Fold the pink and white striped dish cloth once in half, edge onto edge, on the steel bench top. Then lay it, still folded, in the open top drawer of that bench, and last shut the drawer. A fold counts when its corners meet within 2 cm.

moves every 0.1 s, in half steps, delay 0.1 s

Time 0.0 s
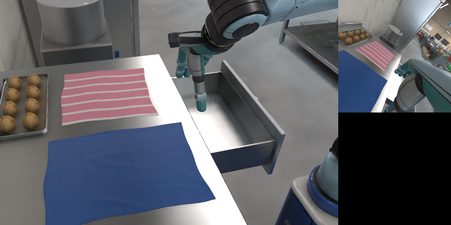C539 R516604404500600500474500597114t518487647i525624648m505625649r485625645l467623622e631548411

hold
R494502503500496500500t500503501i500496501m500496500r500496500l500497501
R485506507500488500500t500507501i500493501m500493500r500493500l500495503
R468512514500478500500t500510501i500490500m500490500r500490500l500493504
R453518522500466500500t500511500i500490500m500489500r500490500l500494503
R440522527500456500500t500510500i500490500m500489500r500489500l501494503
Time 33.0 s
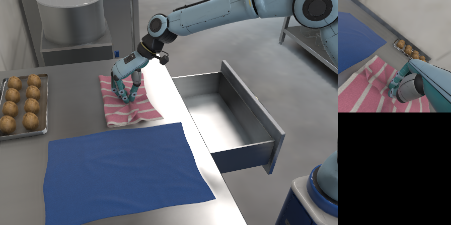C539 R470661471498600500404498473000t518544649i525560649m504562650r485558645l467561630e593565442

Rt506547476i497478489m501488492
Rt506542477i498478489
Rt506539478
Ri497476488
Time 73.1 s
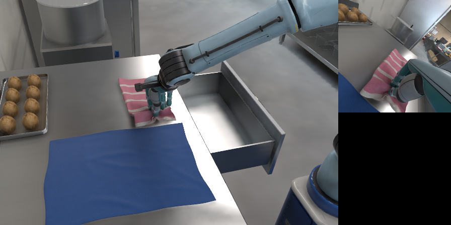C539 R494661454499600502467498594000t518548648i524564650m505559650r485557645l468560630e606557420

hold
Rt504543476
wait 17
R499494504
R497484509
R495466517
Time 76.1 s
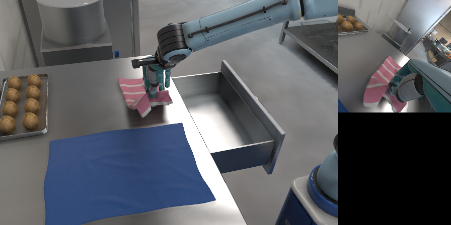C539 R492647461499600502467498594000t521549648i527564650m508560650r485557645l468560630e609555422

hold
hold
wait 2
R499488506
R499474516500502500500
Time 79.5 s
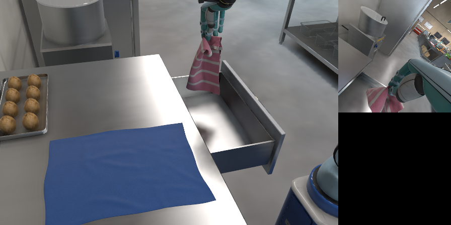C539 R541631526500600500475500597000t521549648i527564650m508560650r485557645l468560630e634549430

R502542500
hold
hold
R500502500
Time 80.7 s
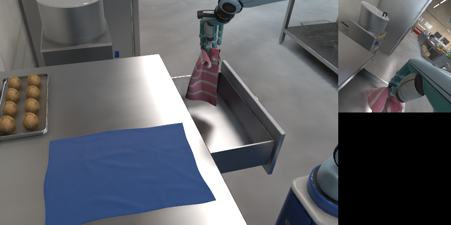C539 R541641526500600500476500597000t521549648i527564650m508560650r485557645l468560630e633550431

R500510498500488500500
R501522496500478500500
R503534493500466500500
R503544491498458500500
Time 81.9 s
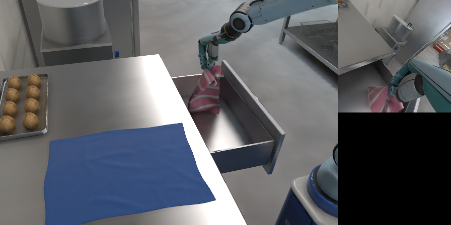C539 R544658518500600500440500580000t521549648i527564650m508560650r485557645l468560630e635550430

R524578408500520500500
R524578408500522500500
R524578408498522500500
R523578409498522500500
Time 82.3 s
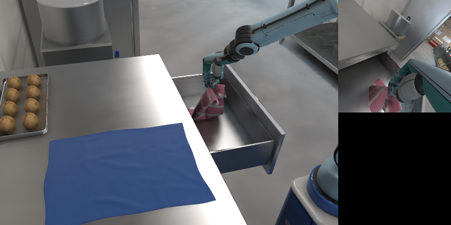C539 R547671505500600500449500586000t521549648i527564650m508560650r485557645l468560630e638552426

R523578411498522500500
R525578410500522500500
R525578410500522500500
R524578408500522500500
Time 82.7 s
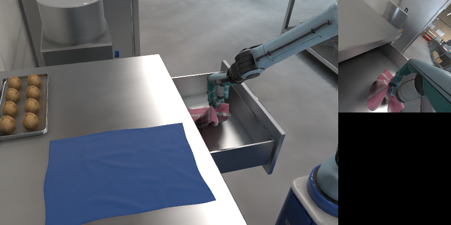C539 R550683491500600500460500591000t521549648i527564650m508560650r485557645l468560630e640556423

R523578411500522500500i495474488
R521576421500520500500
R517572436498518500500
R510566466
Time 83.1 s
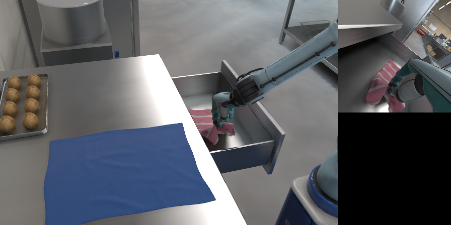C539 R554695477500600500471500596000t521549648i527563650m508560650r485557645l468560630e640562421

R503560493i496474487
R497554517
R493550528
R493544528500500500500
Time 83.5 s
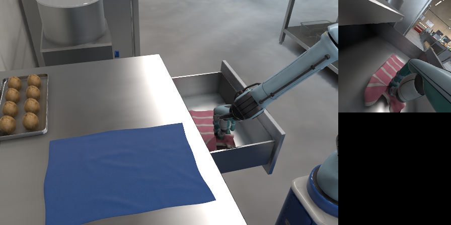C539 R555705473500600500476500597000t520549648i526564650m508560650r485557645l468560630e635566422

R494538525
R497524517
hold
hold
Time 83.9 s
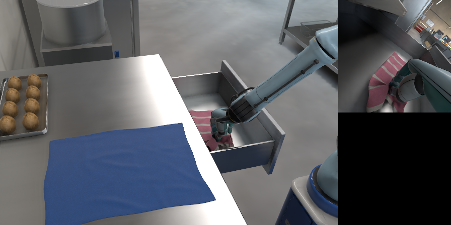C539 R554711477500600499476501597000t520549648i526564650m508560650r485557645l468560630e630569425

R500504500
hold
hold
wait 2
Rt502532484i498481491m497490494r500504500l499503500
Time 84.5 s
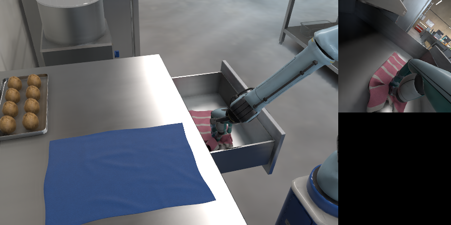C539 R554711478500600500476500597000t520549648i526564650m508560650r485557645l468560630e630570425

Rt499510495i499496496m498501497r500510500l500504499
Rt498494500i499506499m498509499l498512500
Rt497491501i498506500m499511500r500510500l500511500
Rt498489502i499505500m499510501
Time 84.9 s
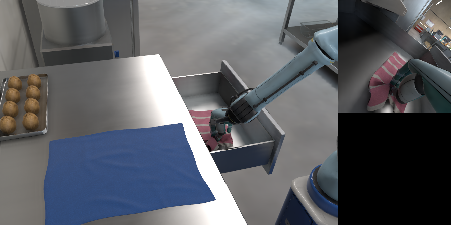C539 R554712478500600500475500597001t519548647i525567649m506565648r485566644l466568630e630570425

Rt499494501m499504500l501504500
Rt500498500i500501500
Rr500502500l500502500
Rt500498500i500502500m500502500r500503500l500503500
hold
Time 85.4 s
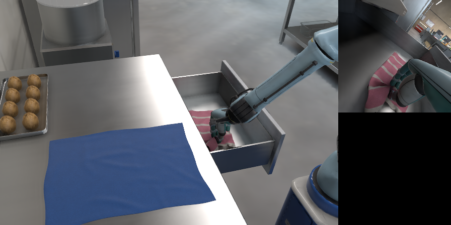C539 R554712478500600500475500597013t518540648i525571649m504572649r485571644l467574630e630570425

Rt500498500
Ri500501500r500501500l500501500
Rt500496500i500503500m500503500r500503500l500503500
Ri500503500r500503500
hold
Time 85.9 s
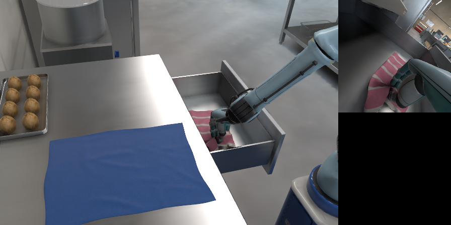C539 R554712478500600500476500597019t518538648i525574649m504574649r485575644l467577630e630570425

hold
R500502500t500497500i500504500m500503500r500504500l500504500
hold
hold
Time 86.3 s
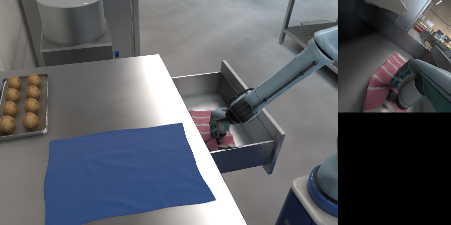C539 R554712478500600500476500597027t518533648i525578649m504578649r485579644l467581630e630570425

hold
Rt500496500i500503500m500503500r500503500l500503500
hold
hold
Rt500499500
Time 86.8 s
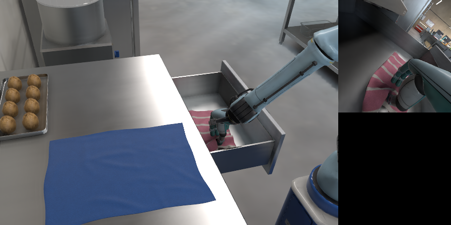C539 R554712478500600500476500597034t517530648i525582649m504581649r485583644l467585630e630570425

Rt500497500i500503500m500504500r500503500l500503500
hold
hold
hold
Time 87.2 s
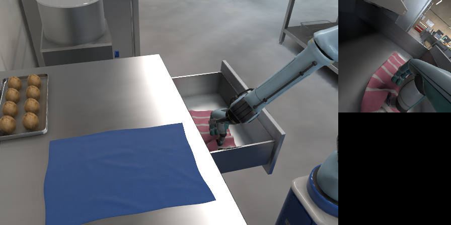C539 R554712478500600500476500597041t517526648i525585649m504586649r485586644l467588630e630570425

Rt501496500i500503500m500503500r500503500l500504500
hold
hold
Rt500499500
Rt500499500i500502500m500501500r500502500
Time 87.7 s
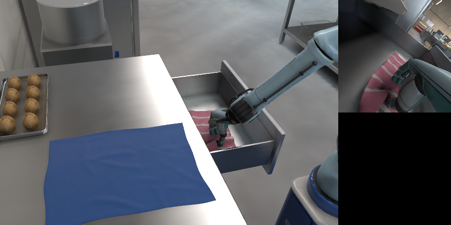C539 R554712478500600500476500597049t518523648i525589649m504589649r485590645l467592630e630570425

Rt500499500
Ri500501500r500501500
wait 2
R500488500
R500474500
R500450500
R500432500500498500500
R501432494500486500500l500501500
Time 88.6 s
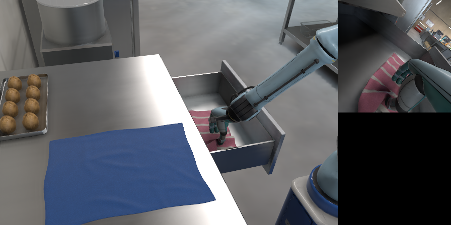C539 R554709478500600500476500597049t518522648i525590649m504589649r485590645l467592630e631569424

R502442489502470500500
R504462487502452502500
R502476487502438502500
R504486487501428504500
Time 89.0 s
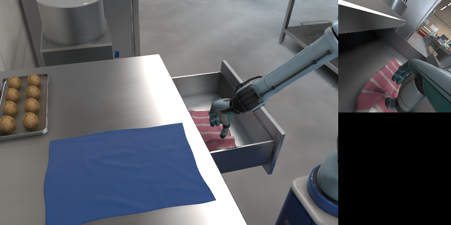C539 R554699477500600500464499593050t518522648i525590649m504589649r485590645l467593630e639564421

R503492485501424504500
R505494483501422504500
R505494483501422504500
R505496483503420504500
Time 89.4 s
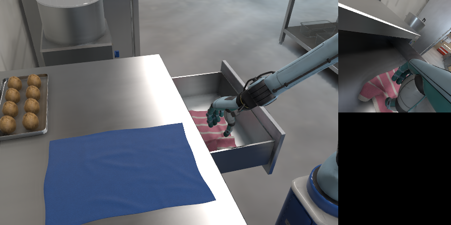C539 R554697475498600501431498573050t518522648i525590649m504589649r485590645l467593630e646563419

R505496483501420504500e502500502
R505496483501420504500e493504507
R505496483500422502500e486504515
R505498483500422502500e478502522
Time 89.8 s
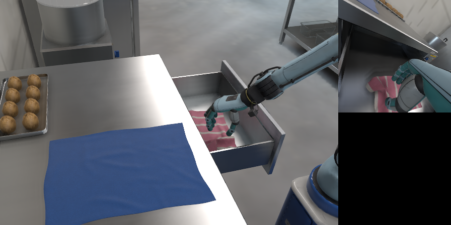C539 R554697472496600501407496537050t518522648i525590649m504589649r485590645l467593630e647563418

R505498483500426502500
R504498487498436502500
R502498489498452502500
R501500496498470502500
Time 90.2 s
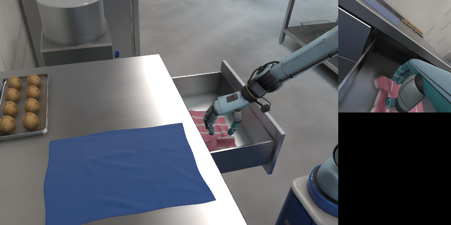C539 R555696469495600501400495499050t518522648i525590649m504589649r485590645l467593630e644563422

hold
hold
R500500500
hold
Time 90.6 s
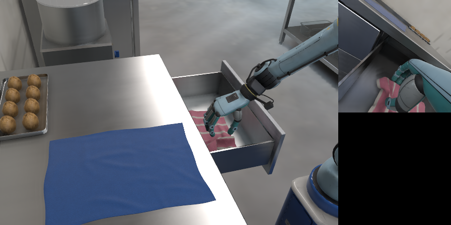C539 R555696469494600499401494486050t518522648i525590649m504589649r485590645l467593630e642564424

hold
R495504497500498498500t500496500i500503500m500504500r500503500l500503500
R489508494500496498500t500493500i500507500m500507500r500507500l500507500
R484512491500494500500t500490500i500510500m500510500r500510500l501506500
R480514489500494500500t500489500i500511500m501510500r500511500l501509500
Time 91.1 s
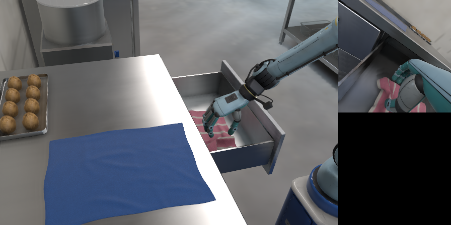C539 R554697468494600499401494484059t518517648i525594649m504595649r485595645l467598630e642564425

R480514489500492500500t500489500i500511500m501511500r500511500l500511499
R480516489500492500500t500489500i500510500m500510500r500510500l500511498
R480514489500492500500t500493500l500506498
R480516489500492502500
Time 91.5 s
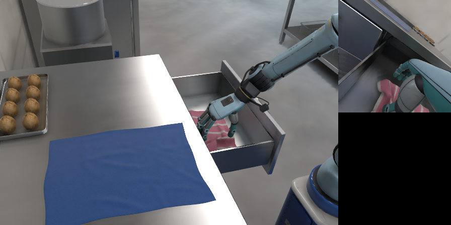C539 R551699467495600499402494480086t518504648i525608649m505608649r485609645l467610629e639565427

R480516489500492502500m500501500
R482518489
R486524492500496500500
R491528495
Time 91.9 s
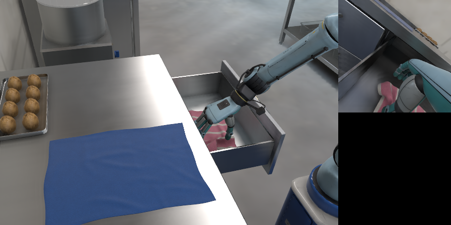C539 R548702465494600499403494477090t518502648i525610649m505609649r485610645l467612628e636566429

R495532497
R498534498
R500534500e490524510
R500534500
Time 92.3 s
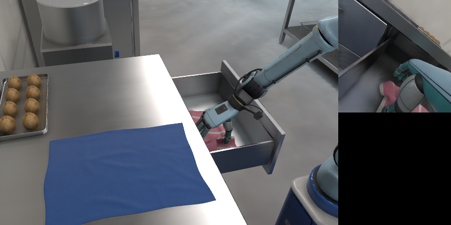C539 R547706464495600499403494476090t518502648i525610649m505609649r485610645l467612628e633568431

R500532500
R500530500
hold
hold
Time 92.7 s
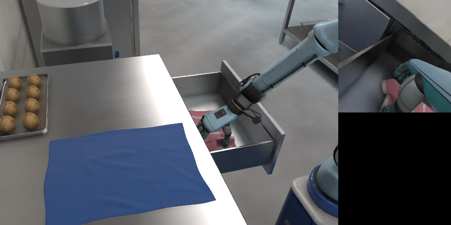C539 R547711465494600499403494476090t518502648i525610649m505609649r485610645l467612628e631571432

R500504500
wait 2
R503502491
R505502483
R508502474
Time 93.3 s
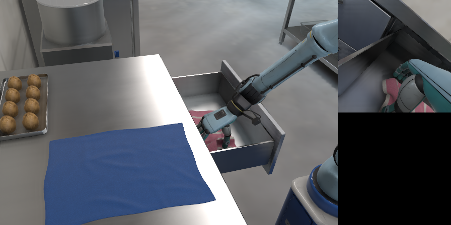C539 R547712465495600499403495476090t518502648i525610649m505609649r485610645l467612628e631572433

R511502468
R510502464
R511502461t502500500
R511502461
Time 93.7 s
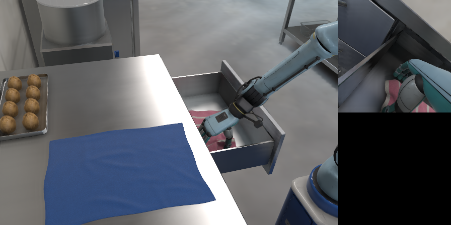C539 R548712460495600499403495476090t517502648i525610649m505609649r485610645l467612628e633571430

R511502461
R510502464
R509502468t502501500
hold
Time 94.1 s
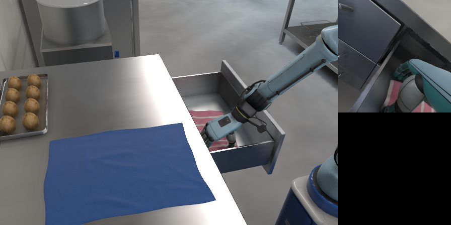C539 R550712455495600499403495476090t517501648i525610649m505609649r485610645l467612628e635571427

hold
hold
R502502498
hold
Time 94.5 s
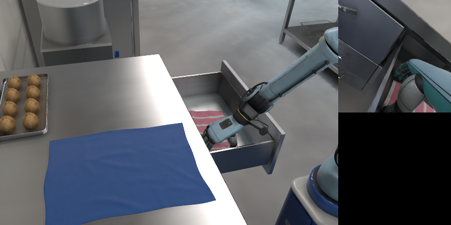C539 R550712452495600499403495476090t518502648i525610649m505609649r485610645l467612628e636571426

hold
R502490498t501500501
R502478500t501503501i500499500m500498500r500498500l500499501e515492491
R502460502t500507500i500495500m500495500r500495500l500495502e522482486
R501442508t499510500i500492500m500492500r500491500l500493502e527474483
R505416515498500502500t499509500i500490500m500490500r500490500l500490501
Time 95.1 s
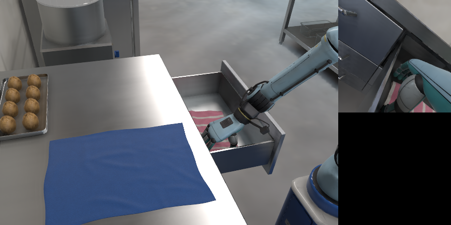C539 R550710452494600499403494476085t519505649i525608649m505607649r485608645l467610629e638570425

R510394523t499509500i500489500m500489500r500489500l500490500
R515374530498500502500t500509500i500489500m500489500r500489500l500490500
R518362535498500502500t500509500i500489500m500489500r500489500l500490500
R523356539498500502500t500509500i500489500m500489500r500489500l500490500e560458451
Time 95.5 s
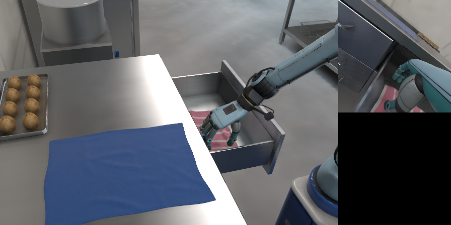C539 R551695455493600498403493476060t518516648i525595649m505594649r485595645l467597630e645563421

R530358545498498502500t500509500i500489500m500489500r500489500l500490500
R547374559498498502500t500510500i500489500m500489500r500489500l500490500
R568396575499500504500t500511500i500489500m500489500r500489500l500489500
R589430590499500504500t500511500i500494500m500494500r500495500l500493500
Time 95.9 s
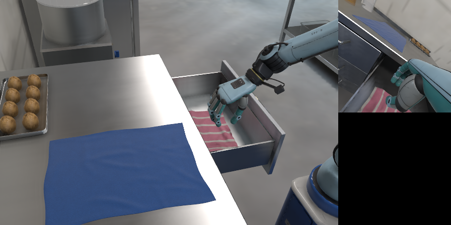C539 R555673461490600498404490476035t518528648i525581649m505580649r485581645l467584630e654557413

R603458600499500504500t500505500i500494500m500494500r500495500l500495500
R610480605499500504500t500505500i500496500r500496500l500496500
R614490606t500504498i500497499m500498499
R616494605498500502500t501513496i499493498m500497498
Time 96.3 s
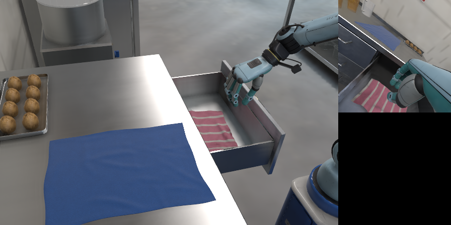C539 R570664475487599497404486476017t518537649i525572650m505572649r485573645l467575630e654556409

R616496605498500502500t500502500i500499500m500499500
R616498605498500502500t500506499i500496499m500498500e477504563
R616500607498500502500t501510497i500495498m500497499
R616508605499500504500t500497501i500502501m500501501
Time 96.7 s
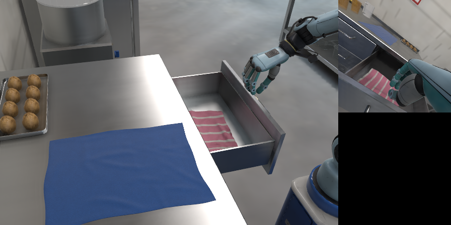C539 R587663491484599496404483476007t518544647i525568649m505570649r485571645l467574630e649555416

R611524602499500504500m500502501
R592558585
R568594563i500502500
R537622538
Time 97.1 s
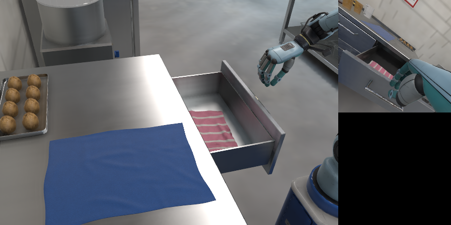C539 R604666507480598496405480477010t518542648i525570649m505570649r485571645l467573630e648557430

R515628518
R503608506
R500580500
R500546500
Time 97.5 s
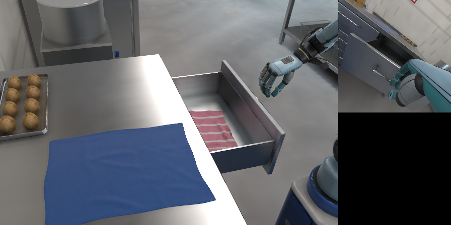C539 R609684511481598495405480477012t518541648i525571649m505571649r485571645l467573630e649561445

R500522500500500500500
hold
hold
hold
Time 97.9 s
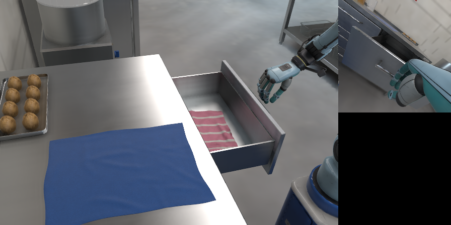C539 R609690511481598495405480476012t518541648i525571649m505571649r485571645l467573630e649563448

R489508498
R479514494
R459514489
R447510485
R429508480e480506487
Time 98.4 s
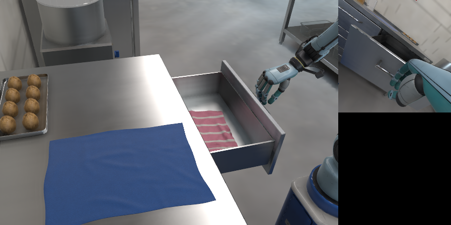C539 R606691511481598495405480476010t518541648i525571649m505567648r485571645l467573630e648563449

R417508476m500507503
R400506473m500508503
R389506469m500509503
R378506467m499509503
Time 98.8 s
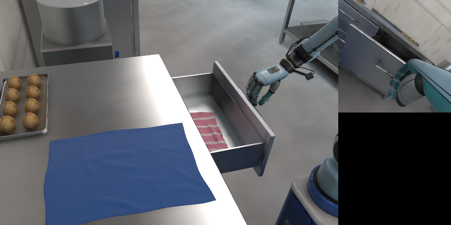C539 R595691508481598495405480476009t518541648i525571649m505566647r485571645l467573630e645564447

R376506465m499509503
R374504465m499508503
R374504465m499508503
R372502466
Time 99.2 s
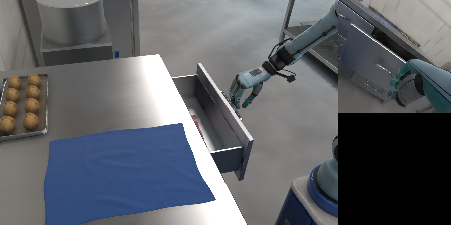C539 R577691503481598495405481476011t518541648i525571649m505570649r485571645l467573630e640564445

R372502466
R372502466e458512501
R374502465
R387502469
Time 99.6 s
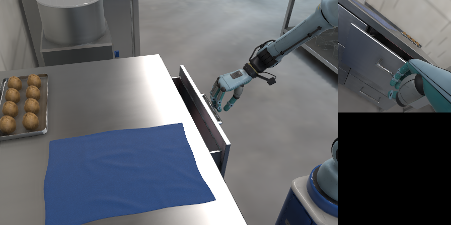C539 R557691498481598495405481476012t518541648i525571649m505571649r485571645l467573630e633564446

R402502473m500505502
R421502477
R438500482m500503501
R451500486m500502501
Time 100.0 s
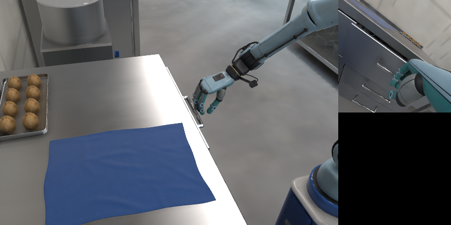C539 R541692494481598495405481476013t518541648i525571649m505573650r485571645l467573630e627566446

R461500489m500501500
R474500492
Rm500502500
hold
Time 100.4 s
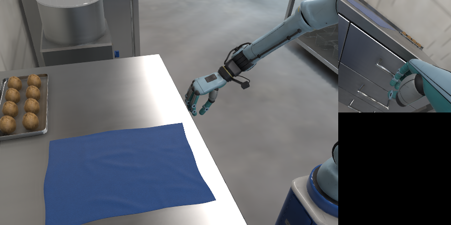C539 R535692492481598495405480477011t518541648i525571649m505569649r485571645l467573630e624566447

hold
Rm500508503
Rm500509504
R500502500m500510504
R511502502m500511504
R525502506t500499500i500501500m500513503r500502500l500501500
